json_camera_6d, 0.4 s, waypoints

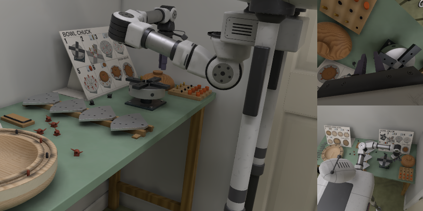R 16 -171 1530, -9 95 31, 31 32 -89, 22. Base. Camera 468, 8 -94 -32
{"arm": {"position": [0.016, -0.171, 1.530], "rotation": [0.946, -0.018, 0.323, 0.311, 0.324, -0.894], "gripper": 0.022}, "base": [0.000, 0.000, 0.000]}

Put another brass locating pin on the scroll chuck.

{"arm": {"position": [0.080, -0.171, 1.610], "rotation": [0.947, -0.019, 0.322, 0.310, 0.329, -0.892], "gripper": 0.022}, "base": [0.000, 0.000, 0.000]}
